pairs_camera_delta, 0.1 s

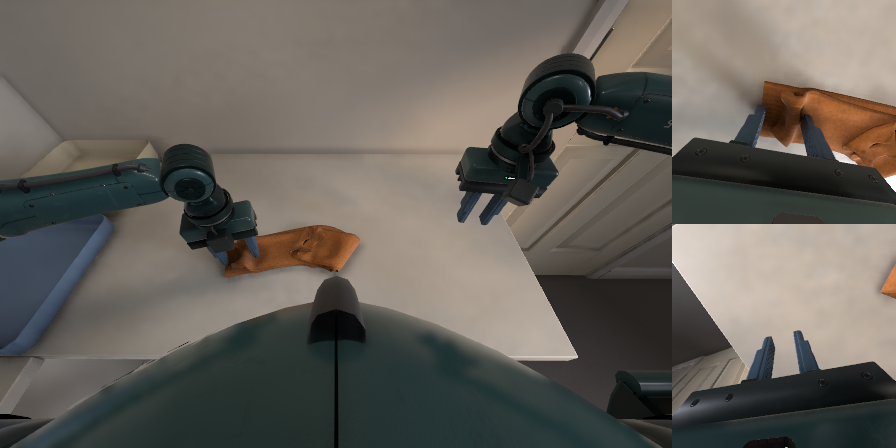R 241 -15 441, 0 62 79, -99 -11 9, 28. L -193 60 507, 3 62 79, 97 -22 14, 50. Base. Head 0 52. Camera 1250, 0 -62 -78

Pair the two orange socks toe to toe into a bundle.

R: position x=+0 y=+0 z=+0 | L: position x=+1 y=+2 z=+3 rotation rx=-0.1 ry=+0.0 rz=+0.0 | base forward=+0 left=+0 turn_left=+0.0 | head pan=+0.1 tilt=-0.1
